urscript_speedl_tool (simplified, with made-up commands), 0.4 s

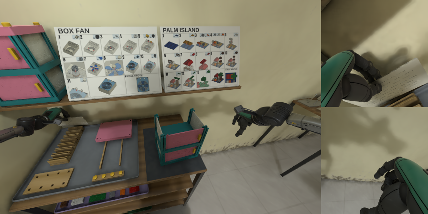R 388 433 381, -7 100 2, 29 0 96, 44, tips 15 6 125, 15 87 125, 6 43 75, -10 40 66, -21 39 60. L -581 477 495, -9 89 45, 15 45 -88, 0, tips 15 -41 124, 24 -55 125, 6 -56 125, -10 -42 56, -22 -42 51. Base. Head -6 36. Camera 1425, 0 61 79, 100 0 0

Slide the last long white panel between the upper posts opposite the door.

right: speedl(in_tool([0.000, 0.000, 0.000, 0.00, 0.00, 0.00]), a=5)
right: rq_move(138)
right: set_thumb([0.000, 0.000, 0.000])
right: set_index([0.000, 0.000, 0.000])
right: set_middle([0.000, 0.000, 0.000])
right: set_ring([0.000, 0.000, 0.000])
right: set_little([0.000, 0.000, 0.000])
left: speedl(in_tool([0.093, 0.038, -0.036, 0.00, 0.00, 0.00]), a=5)
left: rq_move(255)
left: set_thumb([0.000, 0.000, 0.000])
left: set_index([0.000, 0.000, 0.000])
left: set_middle([0.000, 0.000, 0.000])
left: set_ring([0.000, 0.000, 0.000])
left: set_little([0.000, 0.000, 0.000])
set_base([0.000, 0.000, 0.000])
set_head([0.00, 0.00])
